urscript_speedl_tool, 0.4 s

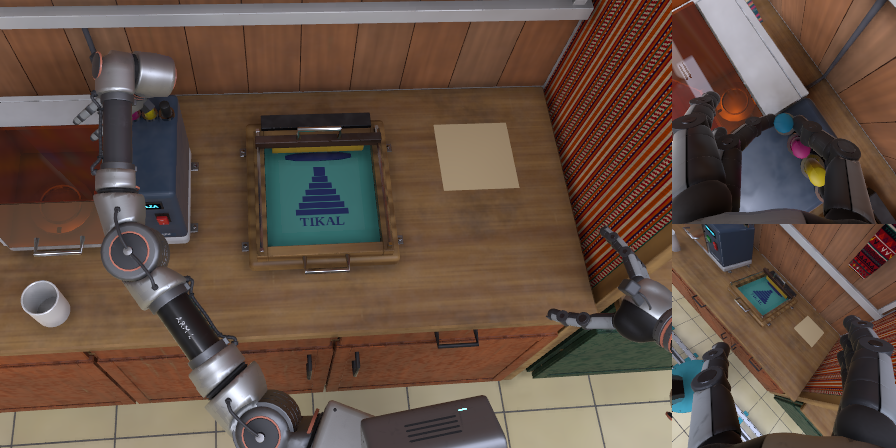R 453 990 381, -45 58 68, 58 -40 71, 126, tips 0 -75 145, 23 74 147, 0 74 147, -23 74 147. L -395 1251 850, -53 81 26, 52 7 85, 16, tips 0 18 144, 23 -78 145, 0 -16 146, -23 -78 145. Base. Camera 1561, 6 90 42, 100 -6 0

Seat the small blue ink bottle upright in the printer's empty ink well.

speedl(in_tool([0.000, 0.000, 0.000, 0.00, 0.00, 0.00]), a=5) # right
rq_move(0) # right
set_thumb([0.000, 0.000, 0.000]) # right
set_index([0.000, 0.000, 0.000]) # right
set_middle([0.000, 0.000, 0.000]) # right
set_ring([0.000, 0.000, 0.000]) # right
speedl(in_tool([-0.007, 0.002, 0.016, 0.00, 0.00, 0.00]), a=5) # left
rq_move(253) # left
set_thumb([0.000, 0.000, 0.000]) # left
set_index([0.000, 0.000, 0.000]) # left
set_middle([0.000, 0.000, 0.000]) # left
set_ring([0.000, 0.000, 0.000]) # left
set_base([0.000, 0.000, 0.000])
